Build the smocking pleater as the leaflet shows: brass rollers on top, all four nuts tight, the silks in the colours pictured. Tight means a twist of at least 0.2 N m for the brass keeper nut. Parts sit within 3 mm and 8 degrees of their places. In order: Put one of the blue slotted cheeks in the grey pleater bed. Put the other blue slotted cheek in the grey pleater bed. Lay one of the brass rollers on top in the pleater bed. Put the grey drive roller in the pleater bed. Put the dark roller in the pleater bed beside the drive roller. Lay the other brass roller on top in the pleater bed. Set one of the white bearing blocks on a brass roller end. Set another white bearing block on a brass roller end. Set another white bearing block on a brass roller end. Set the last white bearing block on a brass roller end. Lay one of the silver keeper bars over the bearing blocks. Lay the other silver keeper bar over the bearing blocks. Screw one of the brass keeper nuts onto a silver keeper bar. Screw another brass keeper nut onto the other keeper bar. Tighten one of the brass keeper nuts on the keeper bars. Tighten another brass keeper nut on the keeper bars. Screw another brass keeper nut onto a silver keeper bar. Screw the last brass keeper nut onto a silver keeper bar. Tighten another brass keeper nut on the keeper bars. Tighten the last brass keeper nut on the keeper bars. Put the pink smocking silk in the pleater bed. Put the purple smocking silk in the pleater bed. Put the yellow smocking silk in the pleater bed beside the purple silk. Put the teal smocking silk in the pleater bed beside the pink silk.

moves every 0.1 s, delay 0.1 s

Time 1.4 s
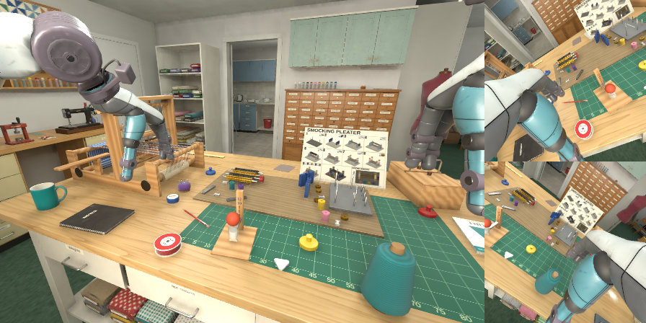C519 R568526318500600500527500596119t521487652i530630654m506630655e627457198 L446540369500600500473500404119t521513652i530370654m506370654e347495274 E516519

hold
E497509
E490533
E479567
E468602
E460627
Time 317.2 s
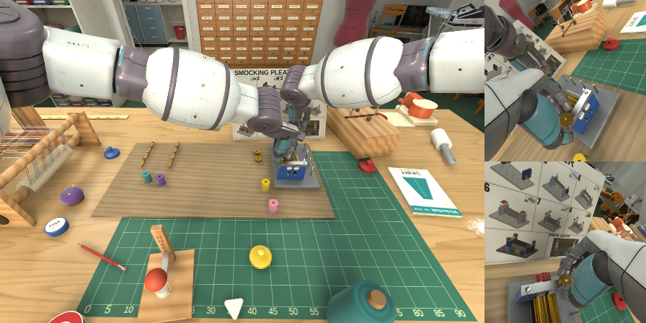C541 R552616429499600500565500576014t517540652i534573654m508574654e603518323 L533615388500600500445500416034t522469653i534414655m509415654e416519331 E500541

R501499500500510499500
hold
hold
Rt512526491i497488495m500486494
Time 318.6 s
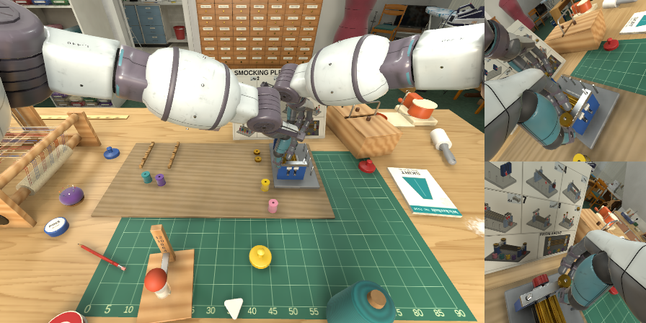C541 R552615429500600500575500566028t518532652i535581654m508581654e598518325 L533615388500600500445500416034t522469653i534414655m509415654e416519331 E500541

Rt503500501i499502500
Rm501501500
R500499500500498500500
R500497500500491500500
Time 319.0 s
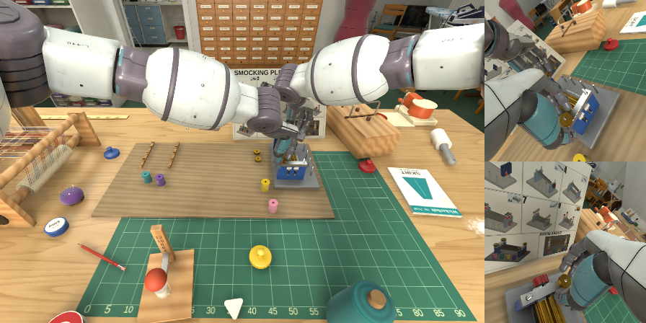C541 R552615429500600500575500566034t521530653i534585654m509585655e598518325 L533615388500600500445500416034t522469653i534414655m509415654e416519331 E500541

R500496500500482500500
R501497500499470500500e528497486
R501499500500461501500
R501500499500457501500e537503481
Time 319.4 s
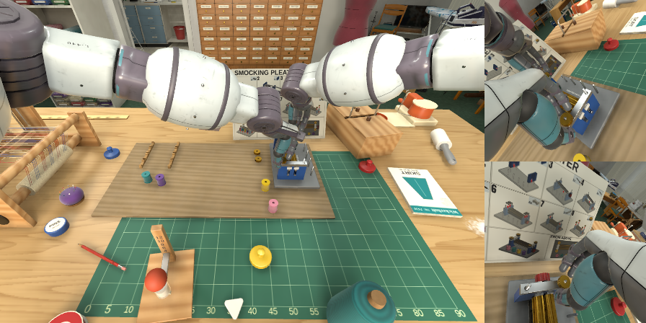C541 R552614430501600499551500586034t521531653i534585654m509585655e604517323 L533615388501600500445500416034t522469653i534414655m509415654e416519331 E500541

R501501499500457501500
R500500500500460501500e526505485
R501500500500464502500
R500501500501471502500
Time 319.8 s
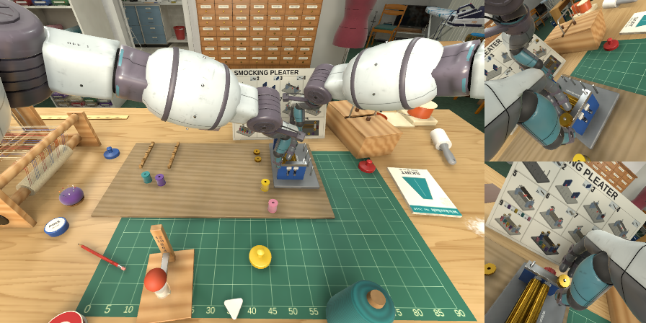C541 R552614429501600499497501600034t521531653i534585654m509585655e615519316 L533615388500600500445500416034t522469653i534414655m509415654e416519331 E500541

R500505500500479502500
R500505501500487501500
R500502501500492501500
R500500500500496501500
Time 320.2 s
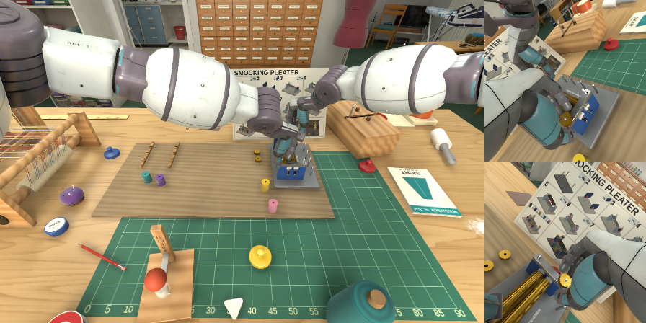C541 R552616430501600500470500595034t521531653i534585654m509585655e620523314 L533615388500600500445500416034t522469653i534414655m509415654e416519331 E500541

hold
hold
R500500500500500500500t500501500i500501500m500499500
Rt500505500i500497500m500496500
Rt500506500i500496500m500495500
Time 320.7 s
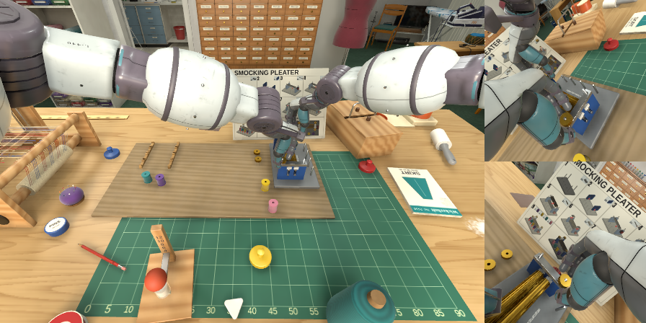C541 R552615430500600500468500595034t521531653i534585654m509585655e621525314 L533615388500600500445500416034t522469653i534414655m509415654e416519331 E500541

Rt500505500m500495500
Rt500505500i500496500m500495500
Rt500500499i500496500m500495500
Rt500499500m500495500
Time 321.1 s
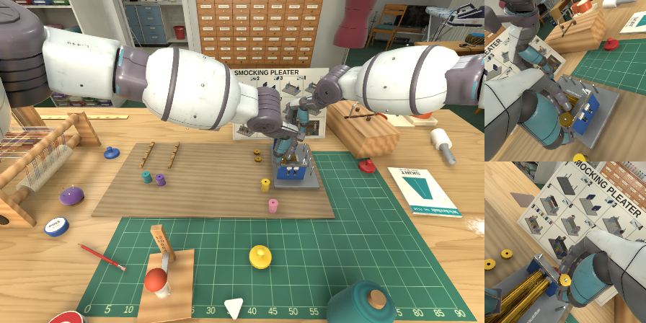C541 R552615430500600500468500595023t521536654i534581654m509579655e621525314 L533615388500600500445500416034t522469653i534414655m509415654e416519331 E500541

Ri500496501m500499500
Ri500496500
R500501499500507500500i500495500e497493501
R500501499500517500500t500502499i500498499m500499499
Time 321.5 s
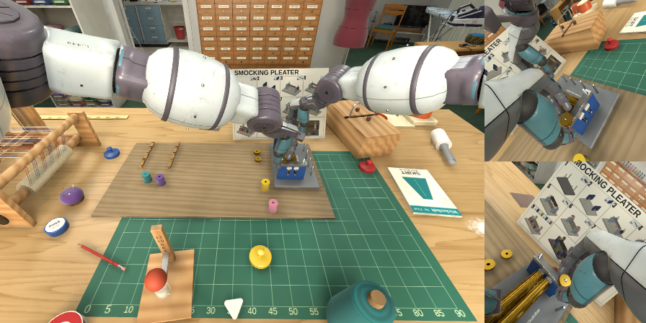C541 R552615430500600500468500595021t521535654i534577655m509576655e621525314 L533615388500600500445500416034t522469653i534414655m509415654e416519331 E500541

R499500499500525500500t501514497i499494498m499493498
R499500500500528500500t502524493i498489496m499489495e490496506
R500500500500528499500t503529490i497485495m499486494
R501500501500528499500t505527490
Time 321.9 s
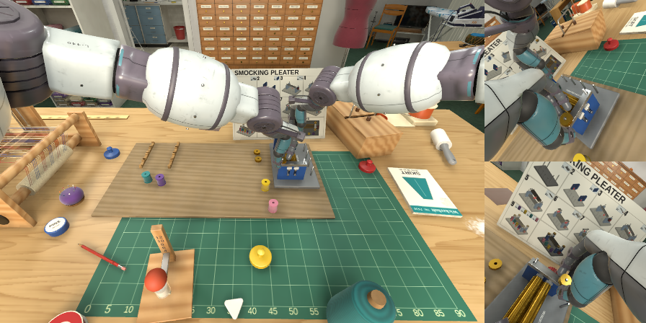C541 R552615429499600500497500600016t520539653i534574654m509575654e618521315 L533615388501600500445500416034t522469653i534414655m509415654e416519331 E500541

R501499501500528499500t507527490m499485493
R502499500500529499500t510527491
R502500500500529499500
R502500500500529499500
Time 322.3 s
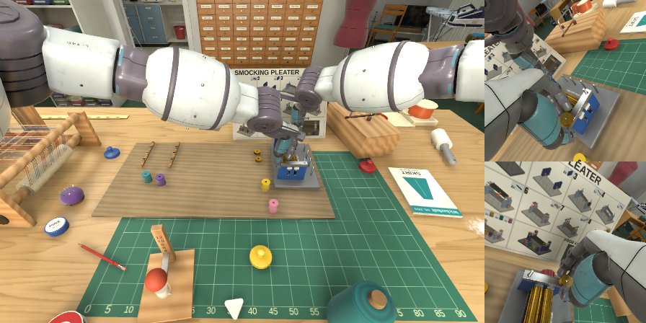C541 R552615429499600500530500595014t515539652i534573654m509576654e612521319 L533615388501600500445500416034t522469653i534414655m509415654e416519331 E500541

R502500499499529499500t513528490e473500514
R500500500499529499500
R498500501500521499500i497485494m499493497
R498500501500511499500
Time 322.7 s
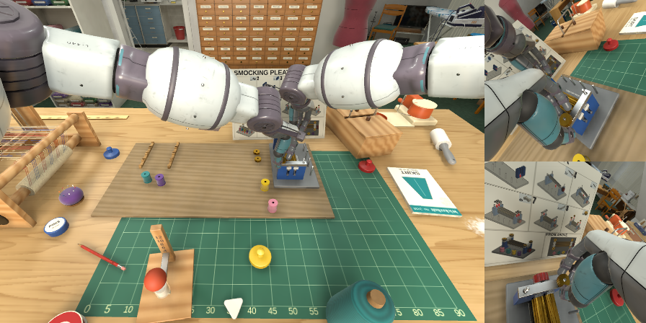C541 R553615429499600500568501573012t516539652i534574655m509569652e603521324 L533615388500600500445500416034t522469653i534414655m509415654e416519331 E500541

Rt515528490i497484494
hold
Rt517528490i496484494
Rt512520494i497489496m500495498
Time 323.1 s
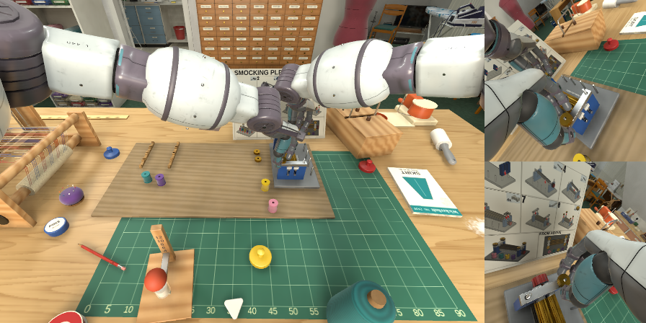C541 R553615429500600500575500566012t514540652i535574654m508570652e600522325 L533615388500600500445500416034t522469653i534414655m509415654e416519331 E500541

Rt503506499i499497499m500499500
R498499502499498500500t500499500i500501500m500501500 L500500500500499500500
R498497502499492500500 L500498500500492500500
R498496501500483500500t501500500i500501500m500501500e513493493 L500497500500483500500e510497502
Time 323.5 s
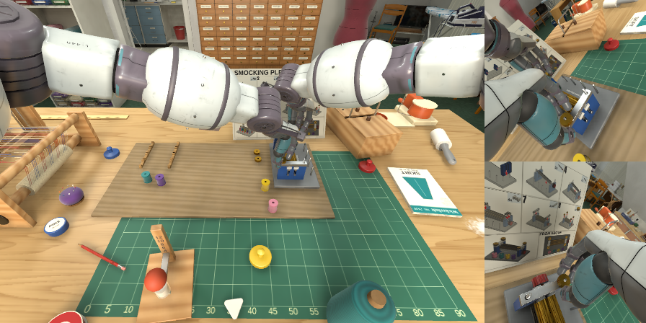C541 R553615429500600500574500567015t513538652i535575655m508571653e600522325 L533615388501600500446500416034t522469653i534414655m509415654e416519331 E500541

R498496500500471501500t501500500i500501500e525494487 L500497499500473500500
R499497500500461501500t501498500i500503500m500503500e533498483 L501498499500467501500
R500499499500456501500t504494500i500507500m500508500 L501500499500463501500
R500500500500456501500t506493500i499508500m501512500e533505482 L501501500500463501500e535499506
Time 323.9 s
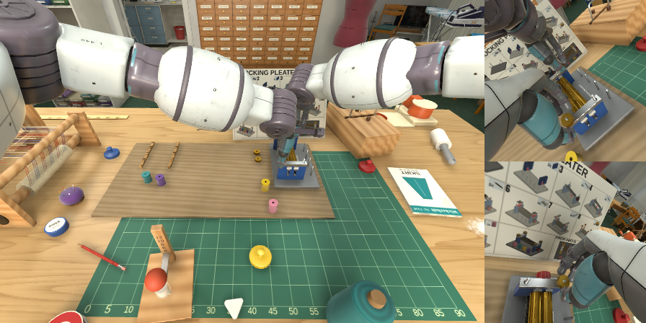C541 R552614430501600499539500592020t514536652i535577655m508575653e608520321 L533614388501600500482500402034t522469653i534414655m509415654e421518332 E500541

R501501500500460501500t506496501m501511501e525502485 L500501501500466501500
R500500501500464502500m501505501e517501489 L500500501500469501500
R500502500501471502500 L500501499500474501500
R500503500501479502500t501500500 L501503500500480501500
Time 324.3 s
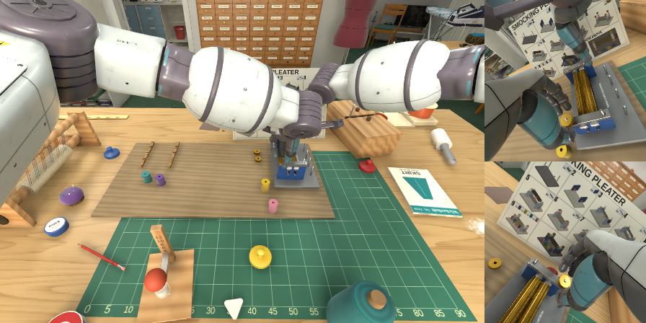C541 R552614429501600499486501599034t520531653i534585655m509586654e618521315 L533614388502600500528499404034t522469653i534414655m509415654e433519334 E500541

R501506499500487501500 L500505500500487502500
R500503500499492501500t501500500 L500504500500492501500
R500500500500495501500 L500500500500495501500
hold
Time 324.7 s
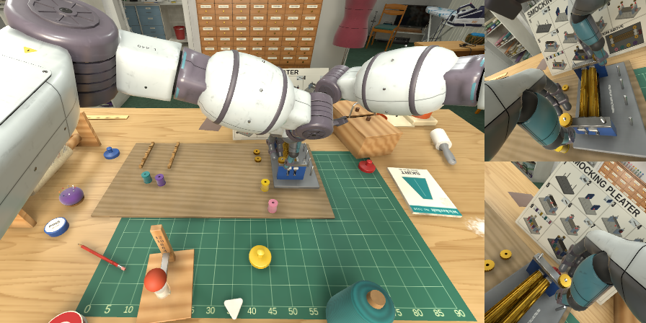C541 R552615429500600500469500595034t521531653i534585655m509586654e621525314 L533616388501600500544500410034t522469653i534414655m509415654e439521335 E500541

hold
L500499500
Rt500503500i499496500m500497500 Lt500498500i500505499m500503500
Rt500505500i499495500m500496500 Lt500496500i500506499m500504500
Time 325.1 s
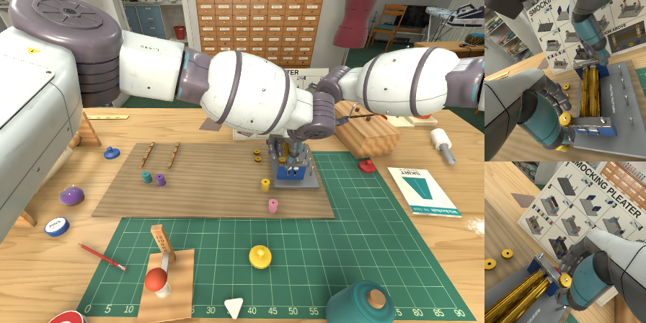C541 R552616429500600500467500595034t521531653i534585655m509586654e621526314 L533616388500600500545500411034t522469653i534415655m509415654e440521335 E500541

Ri500495500m500496500 Li500506500m500504500
Rt500504500i500495500m500496500 Lt500496500i500504500m500505500
Rt500504500i500495500m500496500 Li500504500m500505500
Rt500504500i500495500m500496500 Lt500502500i500505500m500505500
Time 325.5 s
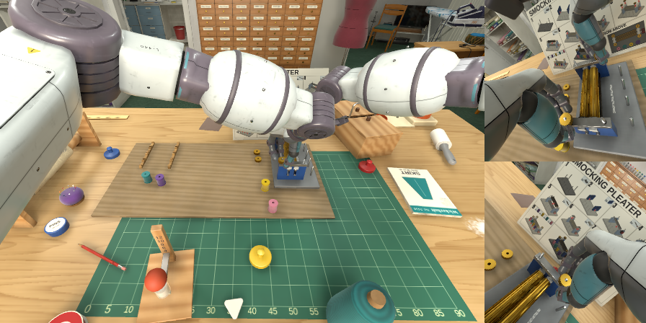C541 R552616429500600500467500595023t521536653i534578655m509580654e622526314 L533616388500600500545500411024t522466653i534422654m509420654e440521335 E500541

Rt500499500i500499500m500496500 Lm500505500
Rm500496500 Li500502500m500505500
R500500500499505500500m500499500e496493502 L500500500500504500500i500499500m500505500
R500500500499515500500t501513497i499493498m500497498 L500500499500511500500t500495499i499503499m500502499
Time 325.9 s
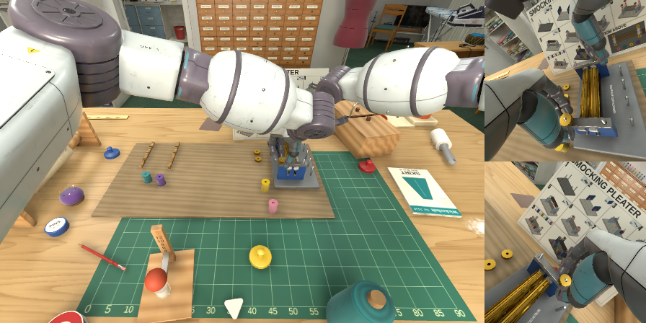C541 R552615429500600500468500595021t521535654i534577655m509576654e622526313 L533616388500600500545500411022t522468653i534425655m509426655e440521335 E500541

R499500500500522500500t502522494i498489496m500493496 L500500499500517500500t501483497i499508498m499506497e484495498
R499499500500525499500t502519495i499489497 L500500500500519499500t502474492i498513495m499510494
R499499500500525499500t503520494i498489497m499492497 L500500500500519499500t502475493i498514496m499511495
R500499501500525499500t505522493i498488496m499491496 L501500500500518499500t501483495i498511496m500507497
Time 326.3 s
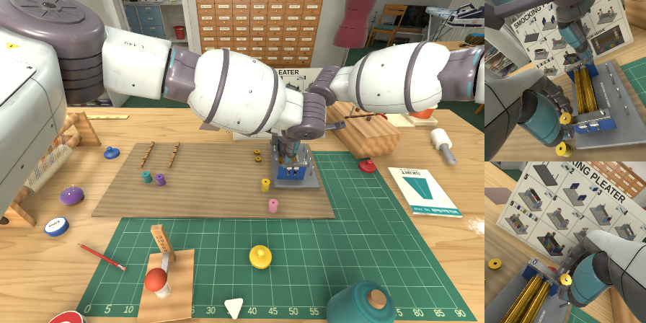C541 R552615429499600499497501600016t519539653i534574654m509576653e618521315 L533615388500600500524500403016t522463653i534425655m509428653e435519334 E500541

R500499501500525499500t506525492i497488496m499489496e483493509 L501499500500518500500t501482495i498512496e483497497
R501499501500525499500t508527490i497487495m500488495 L501500500500519500500t501479493i498514495m500507497
R501499500500525499500 L501499500500519499500t500477492i497516494m499508496
R501500500500526499500t511527491e479497511 L500499500500519499500t500475491i497516494e483500497
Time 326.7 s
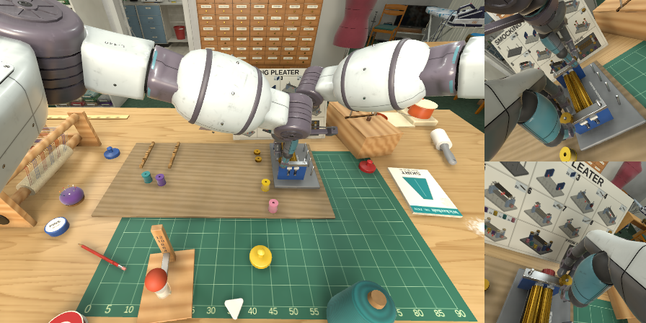C541 R552616429499600500531501595014t515540652i534572654m509576654e612519318 L533616388499600500498500400014t524462653i534425655m509430653e429519333 E500541

R502500500500526499500m499486494 L500499500500519499500t499476492
R502499500500526499500 L500499500500519500500t498477492i497516494
R503500500500521499500t515527491e480498509 L500499500500515499500
R503500499500512499500 Lt495477492i497517494
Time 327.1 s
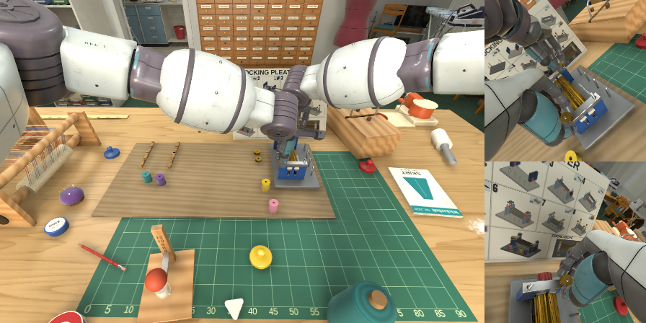C541 R552615429499600500561500579014t513540652i534571654m510577654e605519322 L533615387500600500472500404012t527461652i534425655m508431652e422519332 E500541

Rt509526491i498490497 Lt498476492m500508497
R502502500i498489496m499489496 Li497515495
Li497516495m500507497
Rt504519494i498491497m499492497 Lt500483494i498512496m500505497
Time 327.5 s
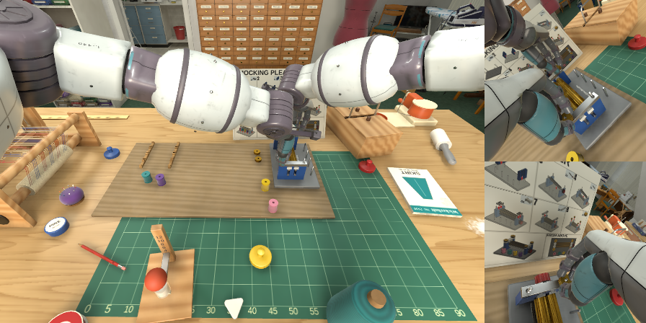C541 R552615430500600501565500576008t518543652i534570653m509574653e601518324 L533615387501600500469501405006t525457652i534427654m508434651e420519332 E500541

R502502501t502507498i499497499m500497499 Lt500494498i499504498m500502499
Rt501500500i500501500m501500499 L501502501t500499500i500500499m500500499
Lt499500500m500499500
Rt501501499i499501500m500500499 Li499500500
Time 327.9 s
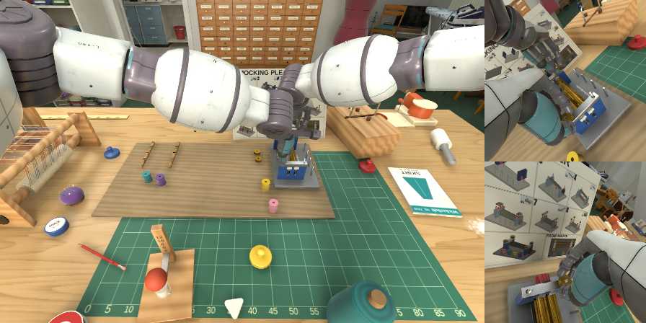C541 R552615430500600501566499575013t516540653i535571654m509576653e601518324 L533615388501600500469501405011t526460653i534425654m507433651e420519332 E500541

R501502500499500500500i499501499m500500499 Lt499499499i499500500m500499500
Rt502500499i499503499m500502499 Lt499500499i499498500m500497501
Rt504496500i500509500m500507500 Lt497504499i500494499m501488501
Rt505493500i500512500m500511501 Lt496508500i500491499m501483502
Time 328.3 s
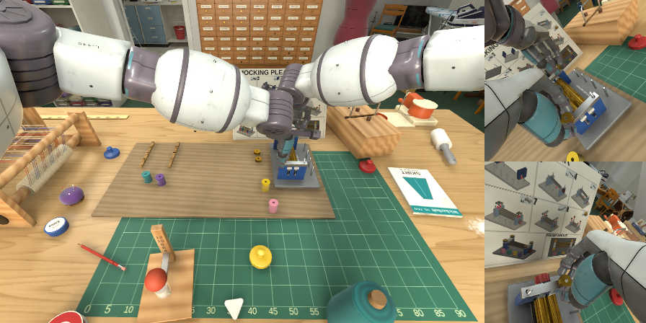C541 R552615430500600500566500575019t516537652i534575654m509578652e601518324 L533615388501600500469500405016t526463652i534422655m507430652e420519332 E500541

Rt506492501i499512501m500509502 Lt495509500m502481502
Rt503495501i499505501m500503501 Lt497506501i500496501m501490502
Rt501499501i499500501m500498501 Lt499501501i500500501m501499501
Rt499501500i500498500 Lt500498501
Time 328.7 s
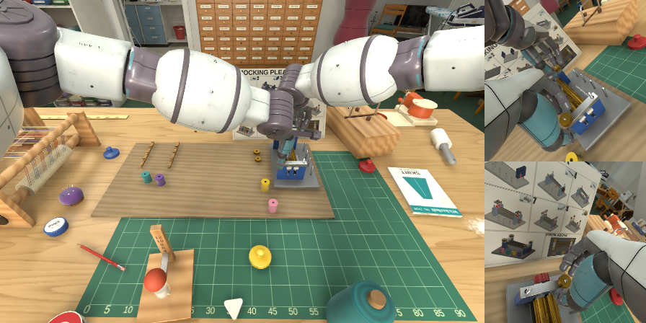C541 R552615429500600500566500575037t522529653i534587655m509587654e601518324 L533615387501600500469500405039t521472653i534414655m509411654e420519332 E500541

R500500500m500499500 Lm500503500
R501500500500499500500 L500500500500499501500
R501498500500493500500 L500498500500493501500e508496501
R500496500500484500500 L500496500500485500500
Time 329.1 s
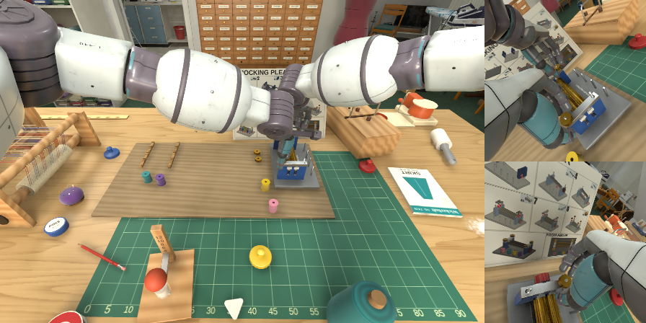C541 R552615429500600500565500576034t521531653i534585654m509585654e601518324 L533615387500600500470500405034t521470653i534415655m509415654e420519332 E500541

R500496500500474501500 L501496500500474500500e522497504
R501500499500467501500 L501499499500467500500e529498505
R502501500500463501500 L502500500500463501500
R501500500500462501500e528505485 L501501501500464501500e537502505
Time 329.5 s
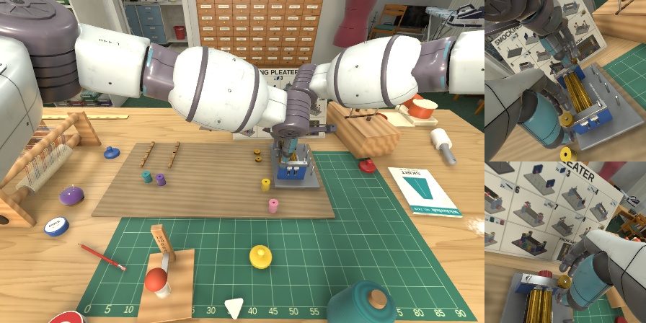C541 R552614430501600499532500595034t521531653i534585654m509585654e609518320 L533614388501600500507500400034t521470653i534415655m509415654e427518333 E500541

R500501500500463501500 L500504500500472501500
R500501500500465501500 L499506500500482501500
R500501500501473502500e514510493 L499504500500489501500
R499504500501481502500 L500502500500493501500
